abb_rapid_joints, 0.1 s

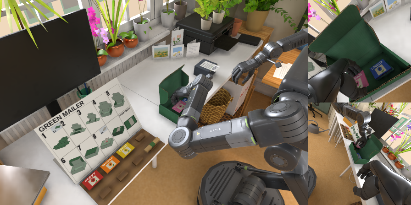R joints 39 97 -64 140 75 -21 -5, 295 -245 877, 11 13 -99, 64 75 17, 31, tips 15 24 124, 21 70 126, 4 70 125, -13 71 122, -28 72 109. L joints 55 27 -69 110 23 -89 69, 475 55 826, 0 1 -100, -100 2 0, 46, tips 14 -16 125, 21 -77 126, 4 -77 125, -13 -75 121, -28 -73 109. Torso joints 270. Base. Camera 52 760 1609, 48 -54 -69, -76 -65 -2
T_ROB_R: MoveAbsJ [39.0,97.5,-64.1,140.2,75.2,-20.8,-4.8], vmax, fine, tool0;
T_ROB_R: g_MoveTo 31.1;
T_ROB_R: Set_thumb [14.7,24.0,124.5];
T_ROB_R: Set_index [21.1,70.1,125.7];
T_ROB_R: Set_middle [3.5,70.1,125.5];
T_ROB_R: Set_ring [-12.8,70.5,121.6];
T_ROB_R: Set_little [-27.9,72.5,109.2];
T_ROB_L: MoveAbsJ [55.4,26.8,-69.3,109.8,23.3,-89.2,68.6], vmax, fine, tool0;
T_ROB_L: g_MoveTo 46.2;
T_ROB_L: Set_thumb [14.2,-15.6,124.6];
T_ROB_L: Set_index [20.6,-76.6,125.6];
T_ROB_L: Set_middle [3.6,-77.0,125.5];
T_ROB_L: Set_ring [-12.6,-74.8,121.4];
T_ROB_L: Set_little [-27.7,-73.0,109.3];
Set_torso [270.1];
Set_base [0.0,0.0,0.0];

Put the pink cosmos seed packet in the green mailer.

T_ROB_R: MoveAbsJ [39.0,97.4,-64.1,140.2,75.1,-20.8,-4.7], vmax, fine, tool0;
T_ROB_R: g_MoveTo 31.3;
T_ROB_R: Set_thumb [14.9,24.6,124.5];
T_ROB_R: Set_index [21.0,70.1,125.7];
T_ROB_R: Set_middle [3.5,70.2,125.4];
T_ROB_R: Set_ring [-12.7,70.6,121.5];
T_ROB_R: Set_little [-27.9,72.6,109.2];
T_ROB_L: MoveAbsJ [53.7,24.6,-71.4,101.9,20.4,-82.3,68.2], vmax, fine, tool0;
T_ROB_L: g_MoveTo 31.4;
T_ROB_L: Set_thumb [15.2,-30.6,121.6];
T_ROB_L: Set_index [20.6,-67.6,123.6];
T_ROB_L: Set_middle [3.8,-71.3,124.3];
T_ROB_L: Set_ring [-12.6,-74.8,121.5];
T_ROB_L: Set_little [-27.7,-72.8,109.3];
